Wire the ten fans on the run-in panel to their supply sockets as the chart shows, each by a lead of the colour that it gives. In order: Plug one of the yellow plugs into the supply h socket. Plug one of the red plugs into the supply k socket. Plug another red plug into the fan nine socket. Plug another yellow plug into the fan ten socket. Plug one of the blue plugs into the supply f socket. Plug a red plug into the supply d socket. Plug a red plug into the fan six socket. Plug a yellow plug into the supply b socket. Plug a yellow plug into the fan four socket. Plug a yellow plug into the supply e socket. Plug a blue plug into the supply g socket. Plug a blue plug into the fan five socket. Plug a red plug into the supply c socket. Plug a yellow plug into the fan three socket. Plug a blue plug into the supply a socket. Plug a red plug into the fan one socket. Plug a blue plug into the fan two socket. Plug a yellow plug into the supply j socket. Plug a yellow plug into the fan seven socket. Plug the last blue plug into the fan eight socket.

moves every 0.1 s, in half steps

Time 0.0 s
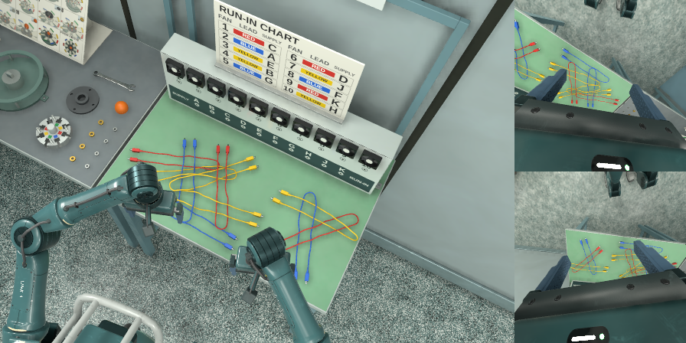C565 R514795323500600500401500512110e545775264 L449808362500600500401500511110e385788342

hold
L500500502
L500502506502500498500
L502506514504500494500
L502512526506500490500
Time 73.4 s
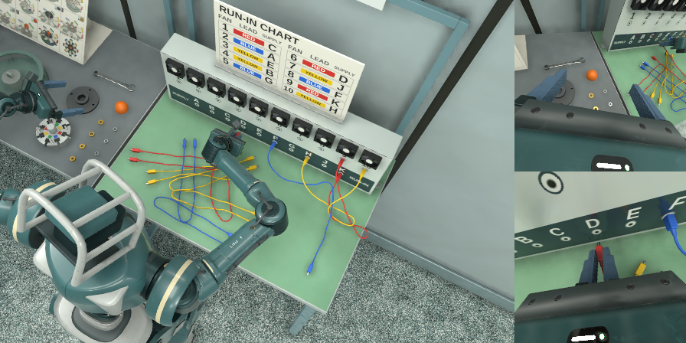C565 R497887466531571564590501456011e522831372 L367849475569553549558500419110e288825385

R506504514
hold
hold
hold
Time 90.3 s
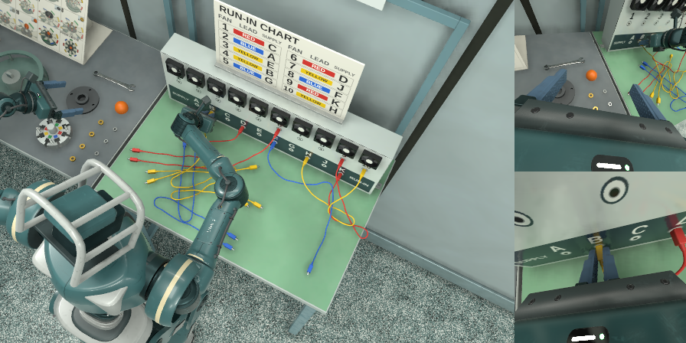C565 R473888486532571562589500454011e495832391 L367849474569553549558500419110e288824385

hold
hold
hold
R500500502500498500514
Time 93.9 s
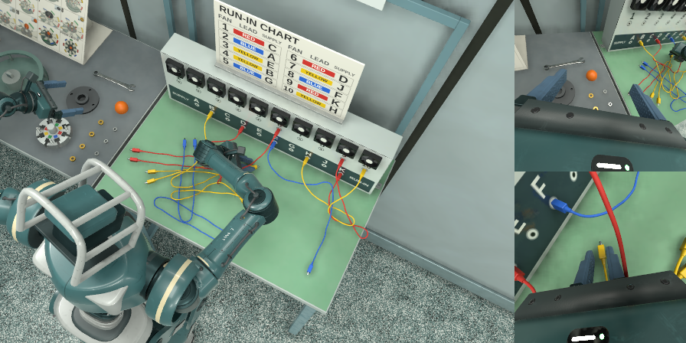C565 R511897442568571516522500402022e515829379 L367849475569553549558500419110e288824385

R508514500
R502506500
R500502500
hold
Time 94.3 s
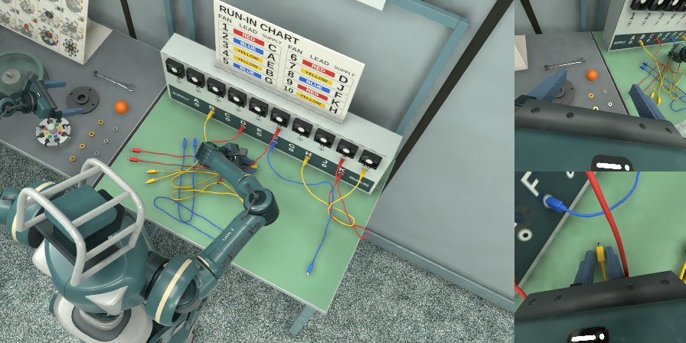C565 R512899442568571516522500402022e516830378 L367849475569553549558500419110e288824385

R500500500500500500478
hold
hold
hold
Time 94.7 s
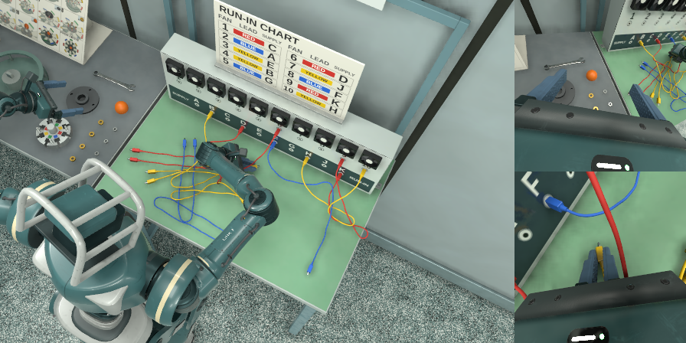C565 R512899442568571516522500402011e516830378 L367849475569553549558500419110e288824385

hold
hold
R490490502
R476474502500498500500
R456452500502492504500
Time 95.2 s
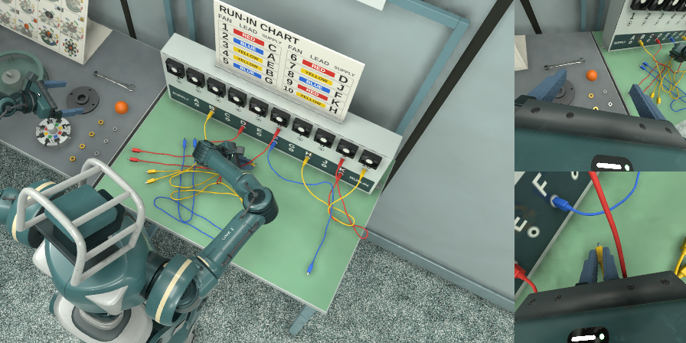C565 R509895442568572517523501403011e515828379 L367849475569553549558500419110e288824385

R442436496504484510500
R438430490506476522500
R436432482504468532500e540454456
R438436472502462536500
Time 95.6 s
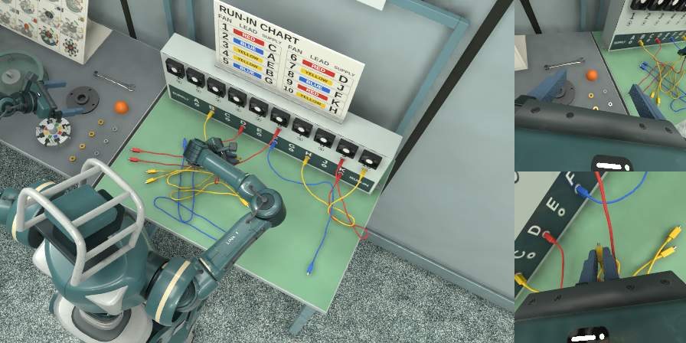C565 R495881439549581532541510410011e520820374 L367849475569553549558500419110e288824385

R440438468502460534500
R448432486508456528500
R460428514514454520500
R486446560522458508500
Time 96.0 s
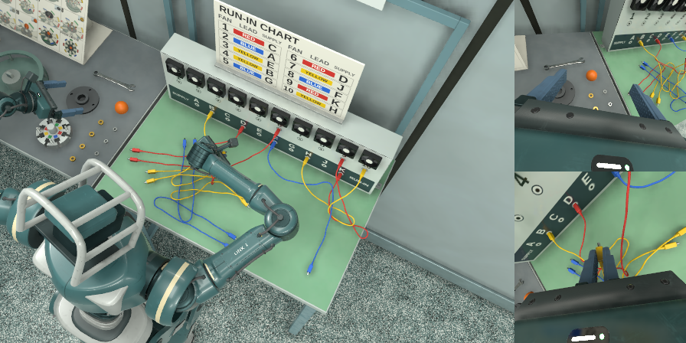C565 R485866439521584549565525429011e528815362 L367849474569553549558500419110e288824385

R510472598532464498500e508514494
R526490610538468494500e506522498
R530494602538472496500
R530498586528480498500
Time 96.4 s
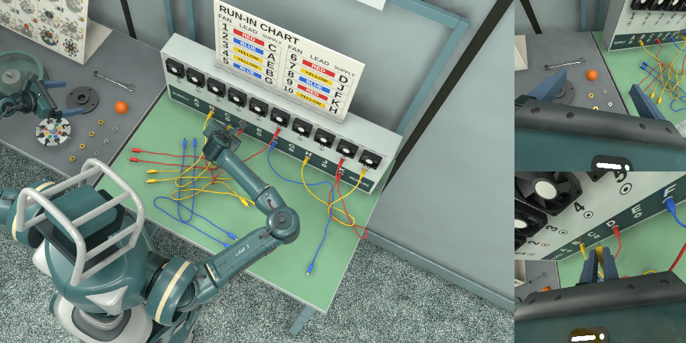C565 R490863461510569572580538453011e530819362 L367849475569553549558500419110e288824385

R528500570518486500500
R522504550508492502500
R518506532
R510502516
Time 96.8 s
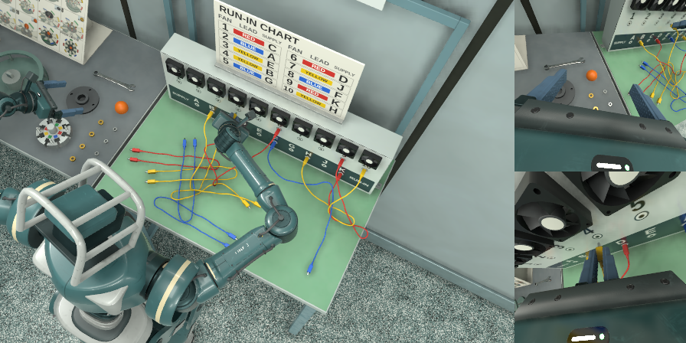C565 R494864471506565576581541459011e529823364 L367849475569553549558500419110e288824385

hold
hold
hold
R500504504
R502506508
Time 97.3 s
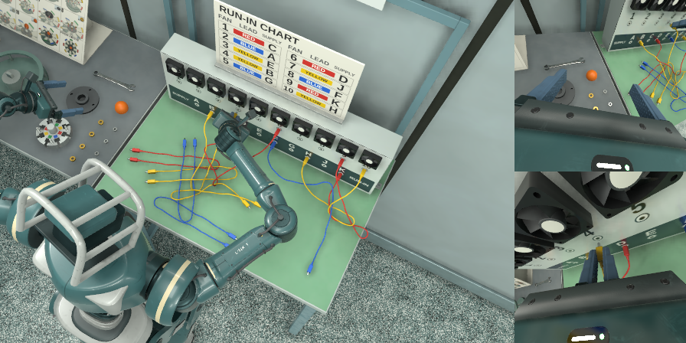C565 R494864471506565576581541459011e528823364 L367849475569553549558500419110e288824385

R506504512502500500500
R508502514
R508500516e492492510
R508500516e492492510
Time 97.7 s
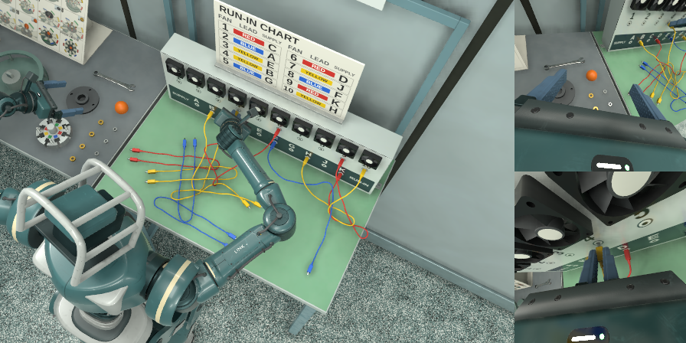C565 R495864474506564577581542459011e527823366 L367849474569553549558500419110e288824385

R510502516e492500512
R510502516
hold
hold
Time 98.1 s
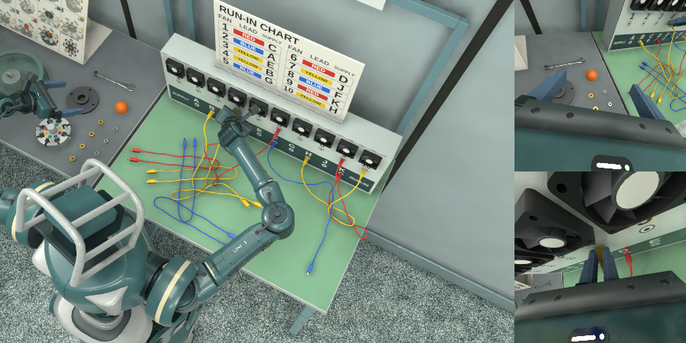C565 R496864475505565576581541459011e527823367 L366849474569553549558500419110e288824385

R502502502
R500502498
R498502496
hold
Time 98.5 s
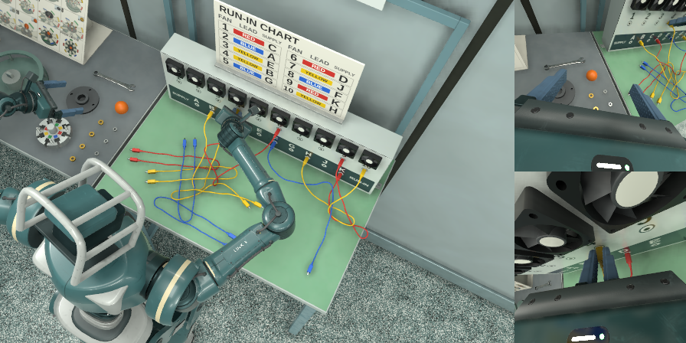C565 R496864475506564577581541459011e527823366 L367849475569553549558500419110e288824385

hold
R498502496498500500514
R498502496498500500513
hold
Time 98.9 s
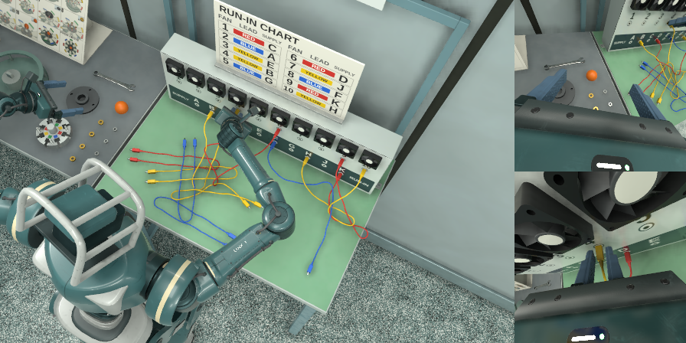C565 R496865475506564576581541459019e527823366 L367849475569553549558500419110e288824385

hold
R500498500
R498492492
R494484480500498500500
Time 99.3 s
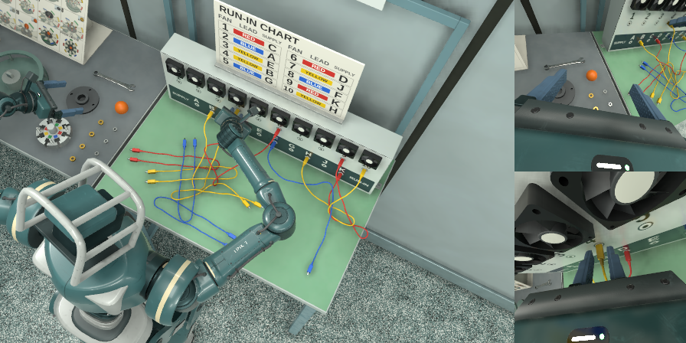C565 R495864474506564576582541459024e527823366 L367849475569553549558500419110e288824385

R482480462498488498500
R470482448496476496500
R462490448492462496500
R460500456488450494500
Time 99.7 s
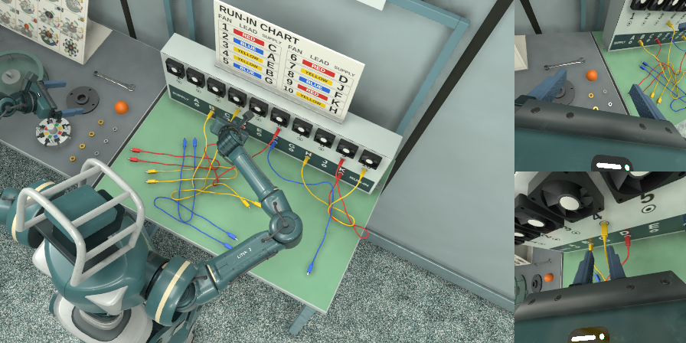C565 R489861463492568573590537476024e532820359 L367849475569553549558500419110e288824385

R458506462486446494500
R456510464486446492500e504496492
R458512464488446490500e500500500
R458514462490446490500
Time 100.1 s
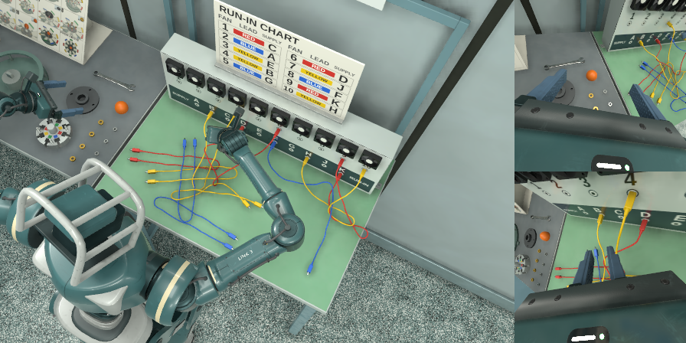C565 R480863455470575559595530510024e533820357 L367849475569553549558500419110e288824385

R460518462490446490500
R460518464492446488500
R458520466496446488500
R456522468500446488500
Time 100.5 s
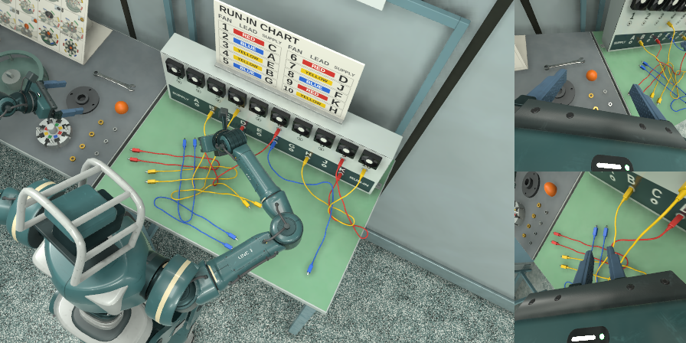C565 R471867447457581540586524546024e532823359 L367849475569553549558500419110e288824385

R458524468504446490500
R456524468508446494500
R456526466512446496500
R458526466514446498500
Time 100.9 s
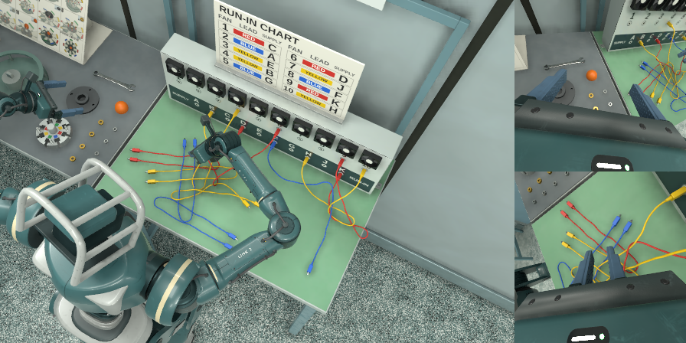C565 R461872440447581526562515577024e531828362 L367849475569553549558500419110e288824385

R458526468514448502500
R458524470514448506500
R456524470514448510500
R458526470514448510500e486536514
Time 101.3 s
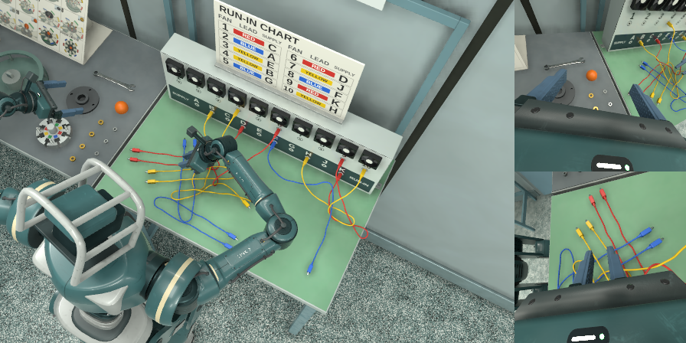C565 R452878433436576512527508596024e529837363 L367849475569553549558500419110e288824385

R460528472514448510500e482534518
R462530472512448510500e478536520
R464536476508458508500e478534518
R468538480506472504500
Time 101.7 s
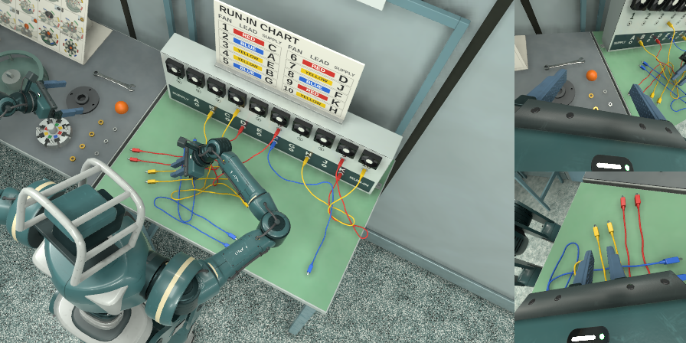C565 R444885428430571494493501600024e525844367 L367849475569553549558500419110e288824385

R480526488502486502500
R492510496
hold
hold
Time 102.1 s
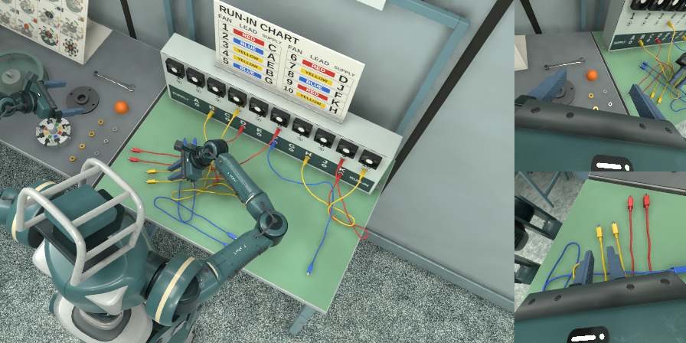C565 R442887427430571492490501599024e523846369 L367849475569553549558500419110e288824385

R474512496
R450526492502502500500
R440536492502504500500
R444538496
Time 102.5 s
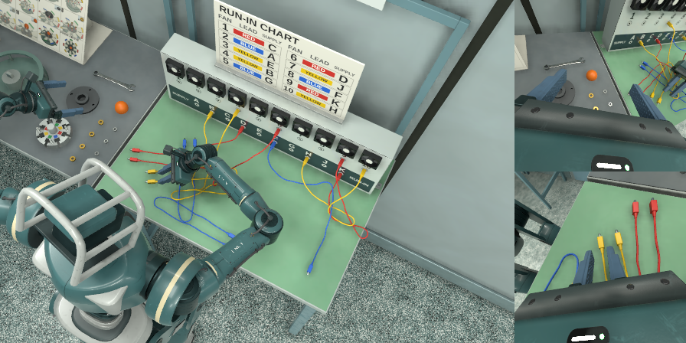C565 R432893425430571494491500600024e520849371 L367849475569553549558500419110e288824385

R456536498500502500500
R470532498
R482522500
R490514500500500500476
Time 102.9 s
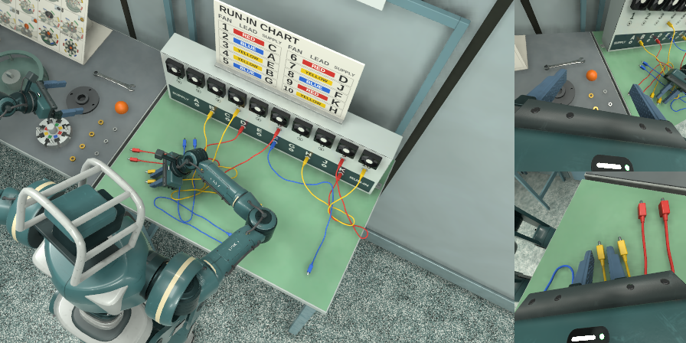C565 R426899425429571494492500600022e516852373 L367849475569553549558500419110e288824385

hold
hold
hold
R502498500
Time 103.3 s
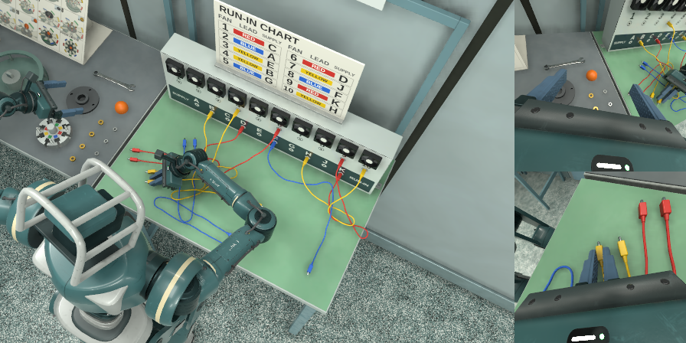C565 R426899425430571494492500600011e516853373 L367849475569553549558500419110e288824385

R504486500
R508470502500504500500
R522452502500518500500
R538442504500532500500
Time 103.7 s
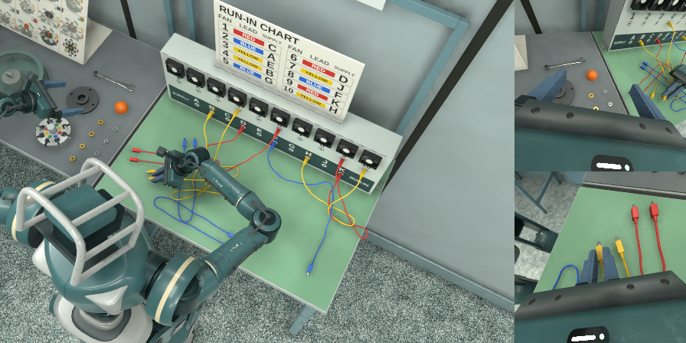C565 R428893425429571498497500600011e519850372 L366849475569553549558500419110e288824385

R552444506500542500500
R558454506500550500500
R564464506500552500500e550458442
R566470506500552502500e544458442
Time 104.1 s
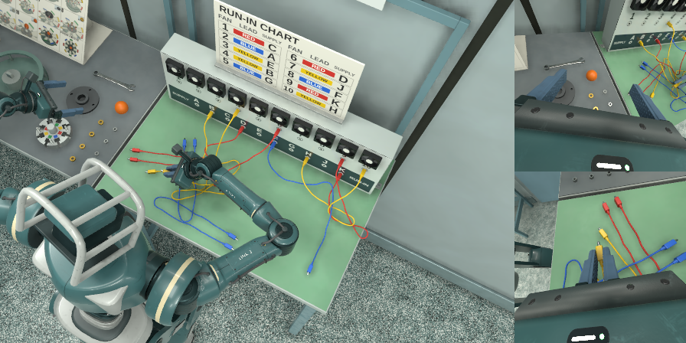C565 R442882427434571526537500593011e530841361 L367849475569553549558500419110e288824385

R570474508498552502500
R570478510498550500500
R562484512500542498500
R548490512500532500500
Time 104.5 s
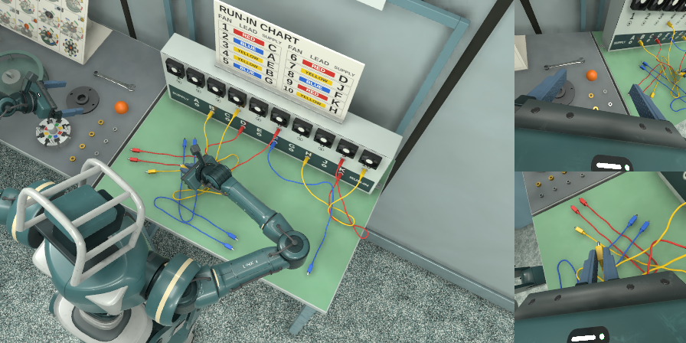C565 R456878429447571546566500576011e537834350 L367849475569553549558500419110e288824385

R526496508500518500500
hold
hold
R512498504500510500500
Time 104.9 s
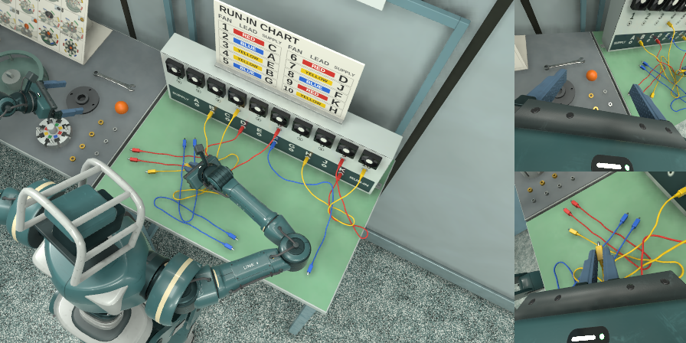C565 R458877430449571549570500572011e538833348 L367849475569553549558500419110e288824385

R528496508500520500500
R550494514500534500500
R568492522500546500500
R576492528500552500500
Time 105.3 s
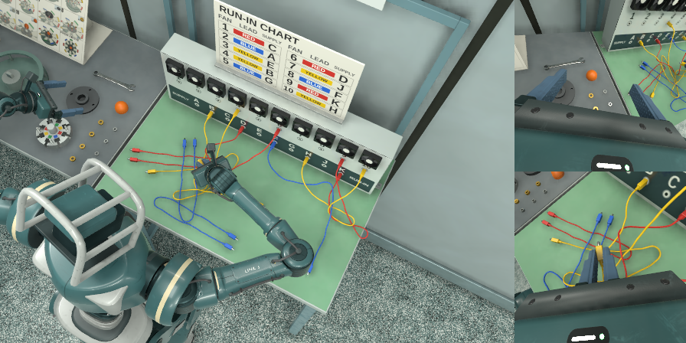C565 R470876434465571561587500549011e539833344 L367849475569553549558500419110e288824385

R576494530500554500500e502494494
R574496532500554500500
R572498536500552500500
R570500538500552500500
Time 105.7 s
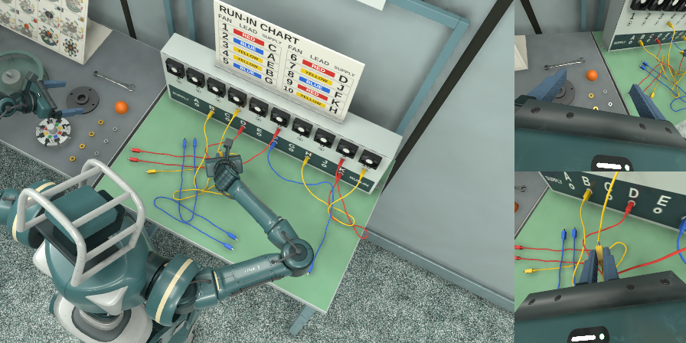C565 R486875441491571570599501512011e539833344 L367849475569553549558500419110e288825385

R570506536500552500500
R566512536500552500500
R564518538500552500500
R562524544500550500500e476512548
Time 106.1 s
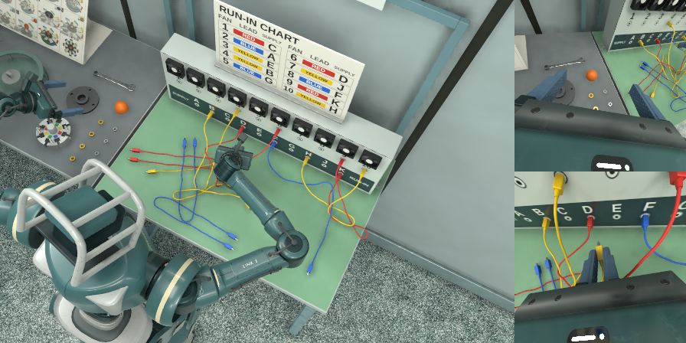C565 R501878450518571568596501474011e536836351 L367849475569553549558500419110e288825385

R560530548500546498500e472510552
R550536546500532498500
R536540542500516500500
R522534532
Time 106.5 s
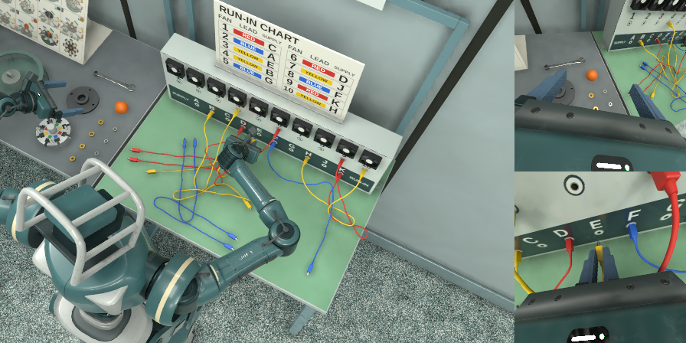C565 R511886459532571563589501455011e531839360 L367849475569553549558500419110e288824385

R514522522
R506512510
hold
hold
